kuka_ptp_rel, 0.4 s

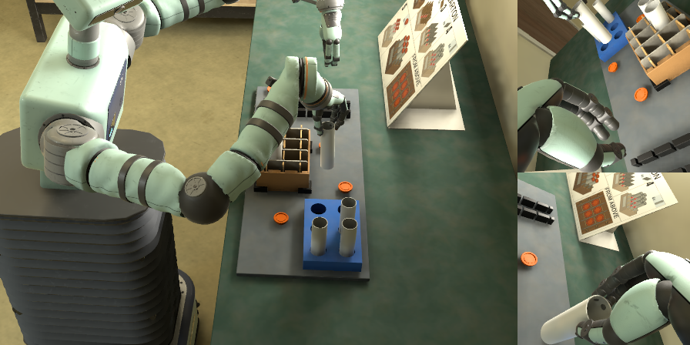R joints 95 51 -50 89 110 -91 41, 594 -73 202, 0 0 -100, 71 71 0, 24, tips 14 20 105, 18 57 106, 4 56 105. L joints 86 63 -45 75 140 -100 -11, 598 217 173, 0 0 -100, -27 96 0, 12, tips 12 -27 104, 20 -52 105, 5 -52 105. Torso joints 172. Base. Camera 544 -1227 1146, -6 73 -68, 100 7 -2

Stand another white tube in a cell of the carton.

R: PTP_REL {A1 8.08, A2 -6.42, A3 -4.75, A4 5.88, A5 -1.38, A6 -1.61, A7 16.26}
R: GRIP(8.9)
L: PTP_REL {A1 -0.01, A2 0.03, A3 0.01, A4 0.05, A5 0.00, A6 0.01, A7 0.02}
L: GRIP(12.5)
